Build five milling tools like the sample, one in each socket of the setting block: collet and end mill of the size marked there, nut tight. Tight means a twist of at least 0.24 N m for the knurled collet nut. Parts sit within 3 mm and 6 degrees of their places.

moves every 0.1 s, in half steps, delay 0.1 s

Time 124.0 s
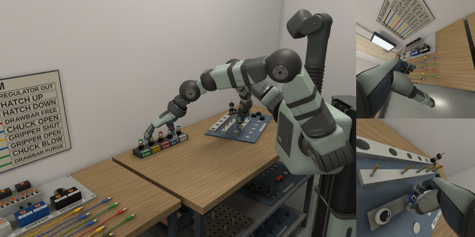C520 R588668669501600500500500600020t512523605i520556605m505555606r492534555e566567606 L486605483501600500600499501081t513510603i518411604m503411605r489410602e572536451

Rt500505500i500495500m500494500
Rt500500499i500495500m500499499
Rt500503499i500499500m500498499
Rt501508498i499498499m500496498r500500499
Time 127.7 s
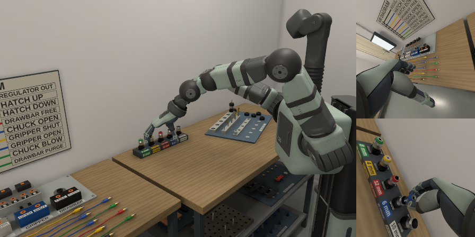C520 R485649638501600500409500541014t513526605i520553605m506551606r492536547e548569582 L486605483501600500600499501081t513510603i518411604m503411605r489410602e572536451

hold
hold
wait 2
R503510497
R501522496
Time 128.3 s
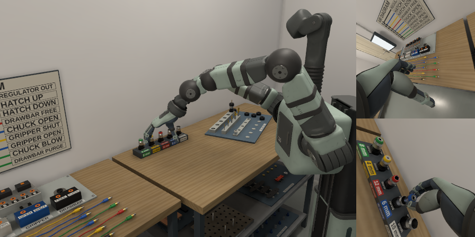C520 R485649638500600501409500541014t513526605i520552605m506551606r492536547e548569582 L486605483501600500600499501081t513510603i518411604m503411605r489410602e572536451

R501528496
R501524498
R503514500
R504504498
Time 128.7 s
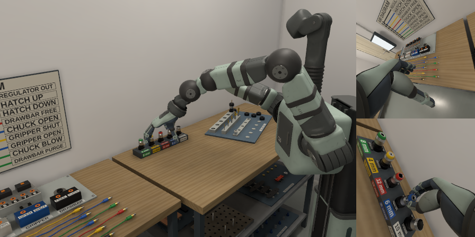C520 R484654638500600501409500540014t513526605i520552605m506551605r492536547e546572583 L486605483501600500600499501081t513510603i518411604m503411605r489410602e572536451

Rt501510497m500497500
Rt501511496i499495498m500496499
Rt500509497i499496498m500497499
Rt500503500i500499500m500499500
